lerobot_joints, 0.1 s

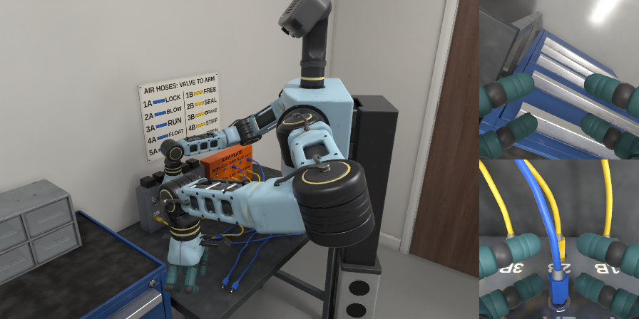R joints 49 25 -60 78 49 -89 -19, 527 -148 921, 5 -3 -100, 48 88 0, 23, tips 19 -20 109, 19 20 109, -19 20 109, -19 -20 109. L joints 75 104 -91 136 81 -76 -57, 295 372 1030, 0 -1 -100, -1 100 -1, 33, tips 19 25 110, 19 -25 110, -19 -25 110, -19 25 109. Torso joints 831. Base. Camera 84 919 1549, 17 -91 -37, -99 -17 -2
{"right_j1.pos": 48.7, "right_j2.pos": 25.4, "right_j3.pos": -60.2, "right_j4.pos": 77.6, "right_j5.pos": 49.2, "right_j6.pos": -88.6, "right_j7.pos": -19.1, "right_grip.pos": 21, "right_thumb_x.pos": 18.6, "right_thumb_y.pos": -19.9, "right_thumb_z.pos": 109.1, "right_index_x.pos": 18.6, "right_index_y.pos": 19.8, "right_index_z.pos": 108.9, "right_middle_x.pos": -18.6, "right_middle_y.pos": 19.8, "right_middle_z.pos": 108.9, "right_ring_x.pos": -18.6, "right_ring_y.pos": -19.9, "right_ring_z.pos": 108.7, "left_j1.pos": 74.5, "left_j2.pos": 104.4, "left_j3.pos": -91.4, "left_j4.pos": 136.4, "left_j5.pos": 80.8, "left_j6.pos": -75.8, "left_j7.pos": -56.5, "left_grip.pos": 30, "left_thumb_x.pos": 18.6, "left_thumb_y.pos": 24.8, "left_thumb_z.pos": 109.7, "left_index_x.pos": 18.6, "left_index_y.pos": -24.9, "left_index_z.pos": 109.8, "left_middle_x.pos": -18.6, "left_middle_y.pos": -25.0, "left_middle_z.pos": 109.6, "left_ring_x.pos": -18.6, "left_ring_y.pos": 25.1, "left_ring_z.pos": 109.4, "t1.pos": 831.2, "forward.pos": 0.0, "left.pos": 0.0, "turn_left.pos": 0.0}

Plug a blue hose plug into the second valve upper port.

{"right_j1.pos": 48.5, "right_j2.pos": 24.6, "right_j3.pos": -59.0, "right_j4.pos": 76.0, "right_j5.pos": 51.9, "right_j6.pos": -89.8, "right_j7.pos": -19.4, "right_grip.pos": 21, "right_thumb_x.pos": 18.6, "right_thumb_y.pos": -19.8, "right_thumb_z.pos": 109.1, "right_index_x.pos": 18.6, "right_index_y.pos": 20.5, "right_index_z.pos": 108.8, "right_middle_x.pos": -18.6, "right_middle_y.pos": 20.7, "right_middle_z.pos": 109.3, "right_ring_x.pos": -18.6, "right_ring_y.pos": -20.1, "right_ring_z.pos": 108.7, "left_j1.pos": 74.5, "left_j2.pos": 104.4, "left_j3.pos": -91.4, "left_j4.pos": 136.4, "left_j5.pos": 80.8, "left_j6.pos": -75.8, "left_j7.pos": -56.5, "left_grip.pos": 30, "left_thumb_x.pos": 18.6, "left_thumb_y.pos": 25.0, "left_thumb_z.pos": 110.1, "left_index_x.pos": 18.6, "left_index_y.pos": -24.5, "left_index_z.pos": 110.1, "left_middle_x.pos": -18.6, "left_middle_y.pos": -25.4, "left_middle_z.pos": 109.7, "left_ring_x.pos": -18.6, "left_ring_y.pos": 24.9, "left_ring_z.pos": 109.5, "t1.pos": 831.2, "forward.pos": 0.1, "left.pos": 0.0, "turn_left.pos": 0.0}
